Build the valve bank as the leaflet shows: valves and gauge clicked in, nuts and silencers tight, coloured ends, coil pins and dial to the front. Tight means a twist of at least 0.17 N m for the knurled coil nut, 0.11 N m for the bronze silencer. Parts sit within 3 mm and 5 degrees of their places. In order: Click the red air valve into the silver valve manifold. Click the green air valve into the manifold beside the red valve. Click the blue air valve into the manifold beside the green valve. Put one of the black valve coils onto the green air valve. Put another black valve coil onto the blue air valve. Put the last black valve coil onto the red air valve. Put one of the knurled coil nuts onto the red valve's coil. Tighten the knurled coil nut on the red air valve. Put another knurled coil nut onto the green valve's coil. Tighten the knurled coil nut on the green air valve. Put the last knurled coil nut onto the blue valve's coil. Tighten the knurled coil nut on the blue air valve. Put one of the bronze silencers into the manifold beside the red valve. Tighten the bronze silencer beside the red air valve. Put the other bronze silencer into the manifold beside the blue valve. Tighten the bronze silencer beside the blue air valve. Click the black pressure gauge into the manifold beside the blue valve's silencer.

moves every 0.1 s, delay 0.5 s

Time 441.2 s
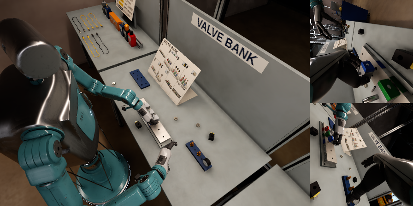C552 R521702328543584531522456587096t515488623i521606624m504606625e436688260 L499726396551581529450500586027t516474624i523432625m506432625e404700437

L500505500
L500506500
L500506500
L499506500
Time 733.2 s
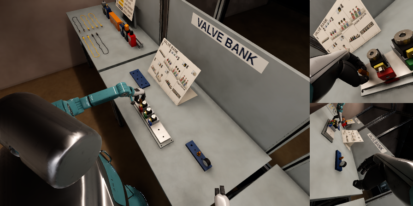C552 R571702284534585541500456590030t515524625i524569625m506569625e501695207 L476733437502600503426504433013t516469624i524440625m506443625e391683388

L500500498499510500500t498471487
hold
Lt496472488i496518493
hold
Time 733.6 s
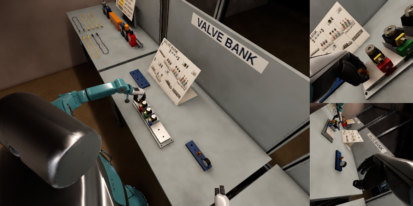C552 R571702284534585541500456590030t515524625i524569625m506569625e501695207 L476733437502600503411503454012t519468624i524439626m507444625e390677392

L500500499500500500500
Lt494472488
hold
hold
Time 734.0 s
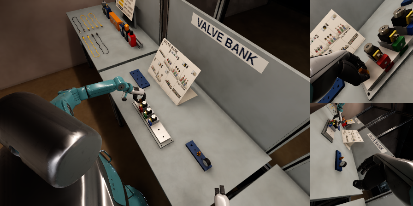C552 R571702284534585541500456590030t515524625i524569625m506569625e501695207 L476733437503600502406503465011t520467624i526439625m507444625e390674395

L500500500500500500500
Lt493472487
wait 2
L500500499499494500500t494476490i496515494m499511494
L501500497499488500500t496490497i498506498m499505498
L501500497499488501500t501500500i500499500m500499500
L501499498498491501500t501501500
L501497499498499502500t502501500i500498500m501498500
L501495499499507502500t501502500i500498500
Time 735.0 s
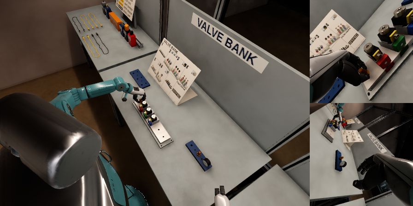C552 R571702284534585541500456590030t515524625i524569625m506569625e501695207 L476733437503600503407504465011t520468624i526439625m507444625e390674394

L501492499499512501500t500504500i500496500m500496500
L501491499499513500500t498507500i499493500m500488499
L500495500500509500500t496505501i499495500
Lm500493500
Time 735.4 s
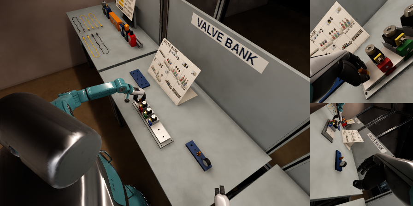C552 R571702284534585541500456590030t515524625i524569625m506569625e501695207 L476732437502600502413502450015t519470624i526437626m507442625e390677393

Li499500500
Lt498500500
L500499500500499500500t499499499m499502500
L500500500500496500500t499499500i500501500
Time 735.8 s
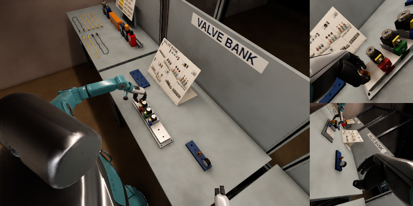C552 R571702284534585541500456590030t515524625i524569625m506569625e501695207 L476730437500600500407500463022t520473624i526433626m507437625e390673396

L500500499500492500500
L500501499500484500500
L500501500500477500500
L501502500500477500500
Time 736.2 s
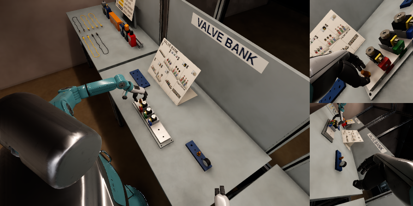C552 R571702284534585541500456590030t515524625i524569625m506569625e501695207 L476729437500600500406500465030t516476625i524431626m507431625e390673396

L501503500501481499500
L500505499502483499500
L500505499501483499500
L500505499501483499500
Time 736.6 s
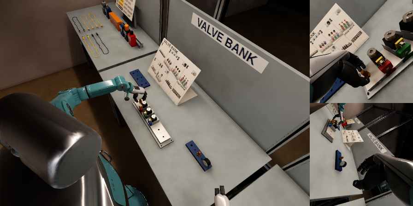C552 R571702284534585541500456590030t515524625i524569625m506569625e501695207 L476730436500600500414500450028t515475625i524432626m506432625e390674395

L500505500502484499500t500496500i500504500m500502501
Lt500494500i500506500m500504501
Lt500494500i500506500m500505500
Lt500494500i500506500m500506500
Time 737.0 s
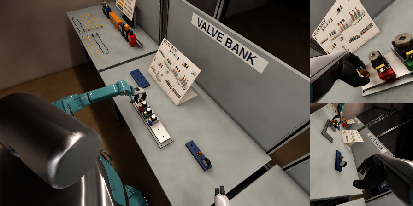C552 R571702284534585541500456590030t515524625i524569625m506569625e501695207 L476731436501600501432502427028t515475625i524432626m506432625e392681390

L500501500500501500500t500500499i500506499m500506499
L500501500500502500500i500506500m500506500
L500500500500503500500t500496499i499501499m500501499
L500500500500509500500t501483496i498506498m500505498
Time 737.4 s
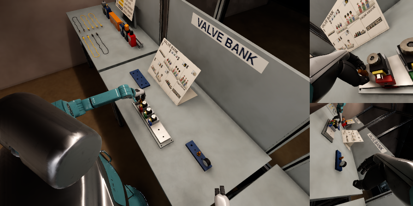C552 R571702284534585541500456590030t515524625i524569625m506569625e501695207 L476733436502600503446504416022t515472625i524436626m506434626e395686385

L500500500500516500500t503471490i497511495m500510494
L500500500500519500500t504464484i497517493m499515492
L501500500500520500500t503466485
L501500500500520500500t501473490i498515495m500510495
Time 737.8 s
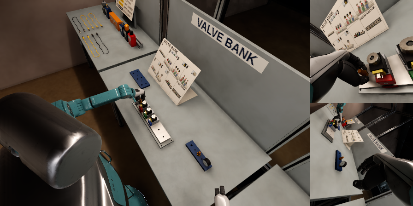C552 R571702284534585541500456590030t515524625i524569625m506569625e501695207 L476733436502600503444504417016t515472624i525441626m506440626e394686385

L501500500499520500500
L501499500499520500500t499470487i497517493m501510495
L501500499500520499500t498468485i496519492m500511494
L502500498500520499500
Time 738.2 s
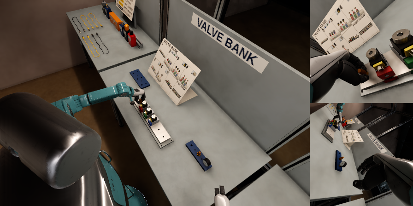C552 R571702284534585541500456590030t515524625i524569625m506569625e501695207 L476733436502600503427504432012t517468624i524440626m505441624e391682389

L502499498500519500500t496468486
L502499498500512500500t494469486
L502499498499505500500
hold
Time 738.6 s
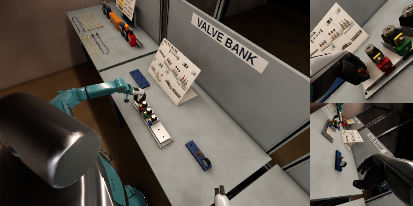C552 R571702284534585541500456590030t515524625i524569625m506569625e501695207 L476733437503600502409504459011t521467624i525439626m506443624e389673395

Lt491470486m500509495
L500500500500500500500
hold
hold
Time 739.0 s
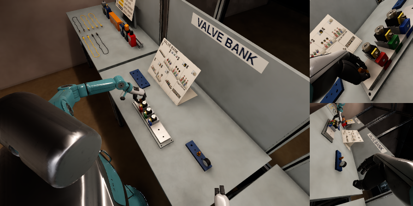C552 R571702284534585541500456590030t515524625i524569625m506569625e501695207 L476733437503600501403503476009t523466624i526440626m506444624e390670397

Lt489470486
L500500500500500500500
hold
hold
Lt489470486
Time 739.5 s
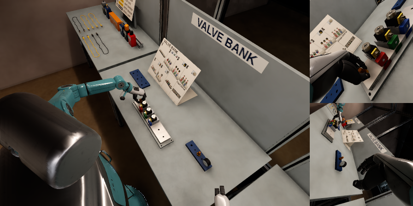C552 R571702284534585541500456590030t515524625i524569625m506569625e501695207 L476733437503600502403503476009t523466624i526440626m505443624e390670397

Lt491472487m500509496
L501500500499497500500t495486495i497509497m500504498
L502500498499491500500t501500500i500499500m501500500
L502499498499488501500t501501500m500499500
L502499498499488501500t501501500i500498500m500498500
L502497499499495502500t500501500i500498500m500498500
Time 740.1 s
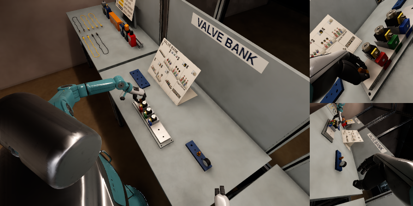C552 R571702284534585541500456590030t515524625i524569625m506569625e501695207 L476733437503600502403504475009t521466624i526440626m505443624e390670397

L502495499499505502500t500502500i500497500m500496500
L502493499499511501500t498507499i499492499m501490500
L500493499500513501500t495508499i498494499m501489500
L499494500500510500500t495505500m501493501
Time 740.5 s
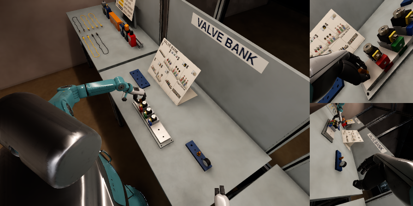C552 R571702284534585541500456590030t515524625i524569625m506569625e501695207 L476733437502600501407502463014t521469624i526438626m505442624e389671397

L500497501500505500500i499499500
hold
Lt499499500
hold
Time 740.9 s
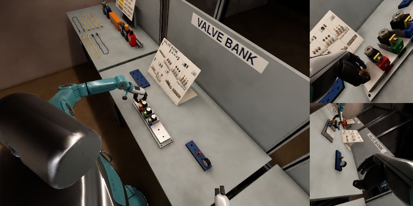C552 R571702284534585541500456590030t515524625i524569625m506569625e501695207 L476731436500600500405500470024t520473624i526433625m506435624e390670398

hold
L500492499
L500481499
L499467500
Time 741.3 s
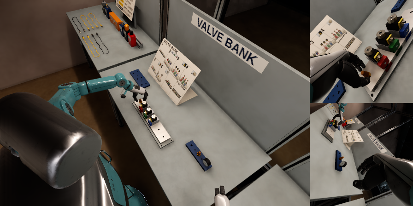C552 R571702284534585541500456590030t515524625i524569625m506569625e501695207 L476729437500600500403500477030t516476624i524430625m506430625e391669399

L501459498
L511460489
L521468478
L530480469499501500500
L535490464
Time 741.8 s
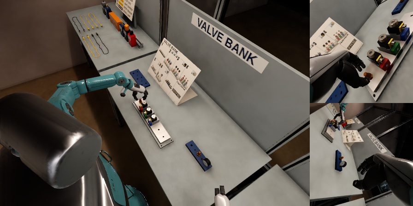C552 R571702284534585541500456590030t515524625i524569625m506569625e501695207 L476724436500600500403500476030t515476624i524430625m506430625e390667400

L537497462500501500500
L536499461
L536500461t500496500i499502500m500502500
L537501461500501500500t500501500i499500500m500501500
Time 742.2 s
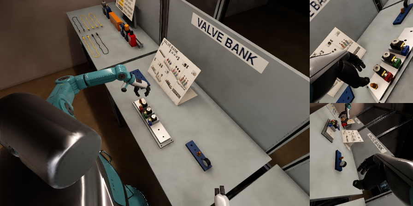C552 R571702284534585541500456590030t515524625i524569625m506569625e501695207 L482709430500600500403500477030t515476624i524430625m506431625e390661403

L537502461t499500500
L537502461t500501500i501500500
L536502461500501499500i500501500
L536503461
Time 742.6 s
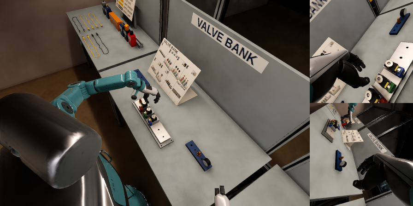C552 R571702284534585541500456590030t515524625i524569625m506569625e501695207 L500707412500600500403500478029t515475624i524431625m506431625e406671401

L536503461t500497500m500502500
L536502461500501500500t500499500m500501500
L536502461m500499500
L537502461m500499500
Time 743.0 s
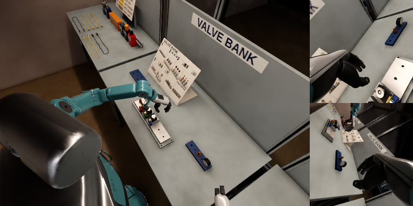C552 R571702284534585541500456590030t515524625i524569625m506569625e501695207 L514708397499600500402500479029t515475624i524431625m506432625e418677397

L537502461
L536503461
L536504461500501499500
L536506462i500499500
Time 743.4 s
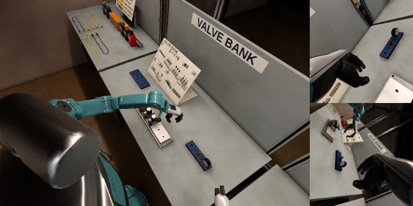C552 R571702284534585541500456590030t515524625i524569625m506569625e501695207 L532709379500600500402500480026t515474624i523432625m506433625e440681387

L536508462t500496500i500501500m500502500
L534512463500501500500t500499500m500501500
L527522470t500496499i500502500m500502499e522490474
L519530480t500502500i500501500m500499500e514491484
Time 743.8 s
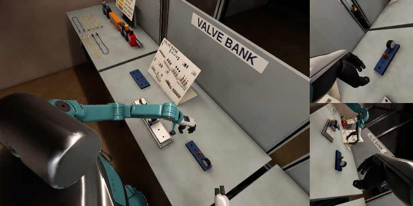C552 R571702284534585541500456590030t515524625i524569625m506569625e501695207 L546710364499600500402499480027t515474624i523432625m506432625e452681378

L509529491m500499500e506494495
L503523498e501497501
L500514501e498499503
hold
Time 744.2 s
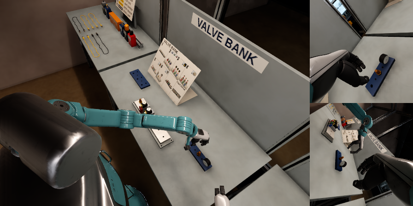C552 R571702284534585541500456590030t515524625i524569625m506569625e501695207 L561715349499600500402499482024t515472624i523433625m506433625e466677364

hold
hold
L500503501
L500507501e500499502
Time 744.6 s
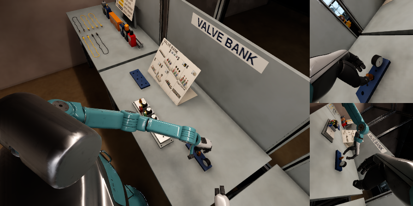C552 R571702284534585541500456590030t515524625i524569625m506569625e501696207 L565726345500600500402500482026t515474624i523433625m506432625e471674360

L500512500e501497502
L500515501500501499500e501497502
L500514500e501498500
L500512500t500498500i500502500m500502500e501499499
L500508499t500496500i500504500m500505500e502498500
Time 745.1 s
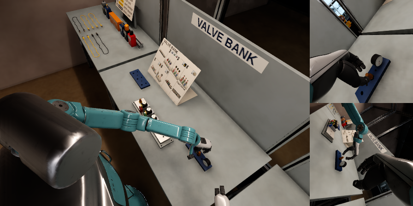C552 R571702284534585541500456590030t515524625i524569625m506569625e501696207 L565727345500600500402500482026t515474624i523433625m506432625e471674361

L500504500e502497501
L500502501t500496500i500504500m500505500e502497502
Lt500497500i500504500m500505500e502497502
Lt500497500i500504500m500505500
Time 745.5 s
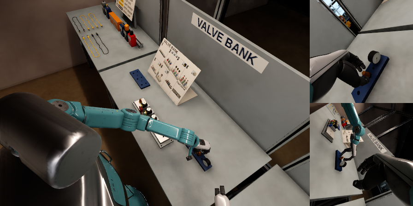C552 R571702284534585541500456590030t515524625i524569625m506569625e501695207 L565733345501600500402501482026t515474624i523433625m506432625e471673361

Lt500497500i500504500m500505500
Lt500499500i500505500m500505500
Lt500501500i500503500m500500499
Lt500493498i500502499m500503498
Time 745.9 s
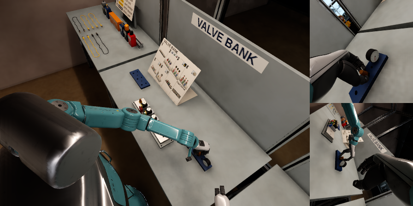C552 R571702284534585541500456590030t515524625i524569625m506569625e501695207 L565735345501600500402501482017t515469624i523438625m506438625e472672361

Lt501485496i499504498m500505497
hold
Lm499507497
Li499505498
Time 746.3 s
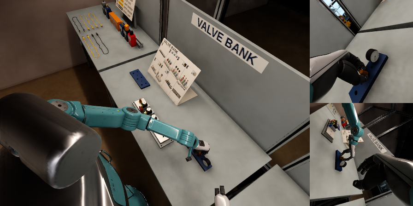C552 R571702284534585541500456590030t515524625i524569625m506569625e501695207 L565735345501600500402501482012t515468625i524441626m506441626e472671362

L500498500
L500495500t501489496
L500489500
L499484501500499500500
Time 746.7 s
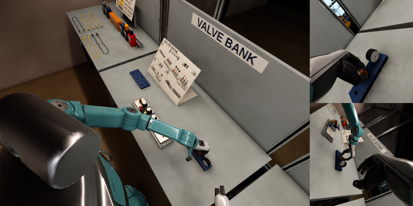C552 R571702284534585541500456590030t515524625i524569625m506569625e501695207 L565734345501600500402501482010t516467624i524442625m507441625e472671362

L493477505500496500500
L486474510500492500500
L474480519500489500500t501489497i499507498m500507497
L464488525500487501500t501487496m500508496
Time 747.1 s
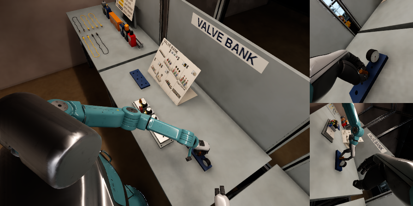C552 R571702284534585541500456590030t515524625i524569625m506569625e501695207 L565734345501600500402501483009t515466624i524442625m506442625e472671362

L458493528500486501500t501485495i498508497m500509496e469508533
L458495529500486501500t501484495i498508497
L458497529500487501500
L458497529499487501500
